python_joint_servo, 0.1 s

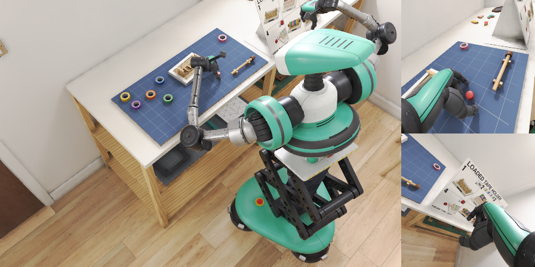R joints 94 70 -35 132 -104 112 -136, 434 -279 1032, 0 -21 -98, 100 0 1, 28, tips 15 17 125, 15 76 125, 6 44 74, -10 40 66, -21 39 59. L joints 59 45 -35 106 73 -73 24, 558 113 827, -21 -35 -91, -90 43 4, 37, tips 15 -11 124, 15 -83 125, 7 -43 71, -10 -41 63, -22 -40 57. Torso joints 131. Base. Camera -451 776 2105, 49 -27 -83, -51 -86 -2
right.servo_j([1.641, 1.227, -0.619, 2.304, -1.809, 1.956, -2.372])
right.gripper.move(0.028)
right.move_thumb(0.015, 0.017, 0.125)
right.move_index(0.015, 0.076, 0.125)
right.move_middle(0.006, 0.044, 0.074)
right.move_ring(-0.010, 0.040, 0.066)
right.move_little(-0.021, 0.039, 0.059)
left.servo_j([1.030, 0.780, -0.616, 1.848, 1.266, -1.276, 0.411])
left.gripper.move(0.037)
left.move_thumb(0.015, -0.011, 0.124)
left.move_index(0.015, -0.083, 0.125)
left.move_middle(0.007, -0.043, 0.071)
left.move_ring(-0.010, -0.041, 0.063)
left.move_little(-0.022, -0.040, 0.057)
torso.move(0.131)
base.move(0.000, 0.000, 0.000)

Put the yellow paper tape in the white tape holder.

right.move_middle(0.006, 0.044, 0.073)
right.move_ring(-0.010, 0.040, 0.065)
left.gripper.move(0.040)
left.move_thumb(0.015, -0.010, 0.124)
left.move_index(0.015, -0.084, 0.125)
left.move_middle(0.007, -0.044, 0.074)
left.move_ring(-0.010, -0.041, 0.065)
left.move_little(-0.022, -0.040, 0.058)
